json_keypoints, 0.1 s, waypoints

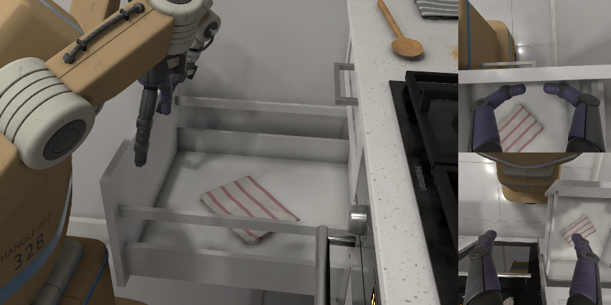R 327 44 834, -12 0 -99, 0 100 0, 126, tips 0 -74 146, 0 74 147. L 220 448 650, -42 0 -91, 0 100 1, 26, tips 0 22 130, 0 -21 131. Camera 543 -623 1245, -13 83 -55, 99 15 0
{"right": {"points": [341.1, 43.8, 953.1, 327.0, -29.3, 834.0, 326.9, 116.8, 833.9], "thumb": [0.0, -74.4, 146.1], "index": [0.0, 73.6, 146.7]}, "left": {"points": [270.5, 447.6, 759.4, 220.3, 471.2, 650.5, 220.3, 424.9, 650.3], "thumb": [0.0, 21.7, 130.4], "index": [0.0, -21.2, 130.5]}}

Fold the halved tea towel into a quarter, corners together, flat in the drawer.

{"right": {"points": [341.1, 43.8, 953.2, 327.0, -29.3, 834.0, 326.9, 116.8, 834.0]}, "left": {"points": [264.7, 447.2, 759.8, 214.3, 471.1, 651.0, 214.3, 424.4, 650.7], "thumb": [0.0, 21.2, 130.3], "index": [0.0, -21.3, 130.5]}}
